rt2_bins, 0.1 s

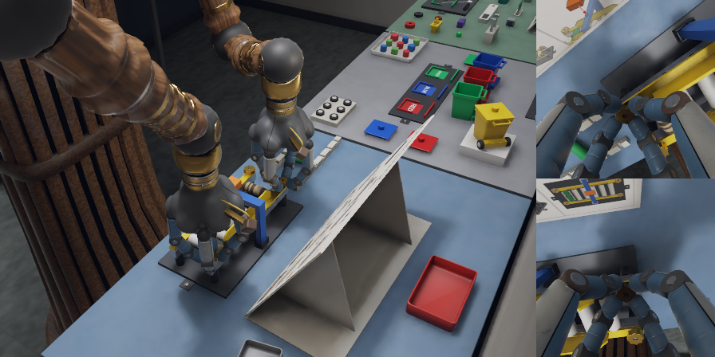R 438 -144 82, 0 0 -100, -82 -58 0, 20, tips 0 -19 179, 20 0 179, 0 20 178, -20 0 178. L 435 112 81, 0 -1 -100, 13 -99 1, 19, tips 0 19 179, 20 0 178, 0 -20 179, -19 -1 178. Base. Camera 917 -655 827, -43 64 -63, 84 54 -3

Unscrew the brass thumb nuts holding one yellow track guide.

0 128 129 128 128 128 138 228 128 126 129 130 128 129 128 130 129 126 128 129 128 129 128 128 129 137 230 128 130 129 130 128 129 128 126 129 126 128 129 128 128 128
